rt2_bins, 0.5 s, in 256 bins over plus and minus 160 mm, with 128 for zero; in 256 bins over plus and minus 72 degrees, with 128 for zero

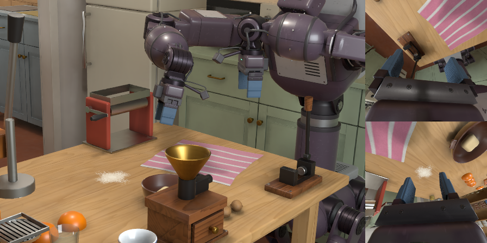R 779 -109 179, 27 -4 -96, 55 82 12, 56. L 629 81 278, 0 1 -100, -65 -76 -1, 94. Camera 2010 1027 682, -72 -63 -29, -66 75 3

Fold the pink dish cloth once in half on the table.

0 113 85 91 133 147 80 86 162 122 38 128 128 86 76
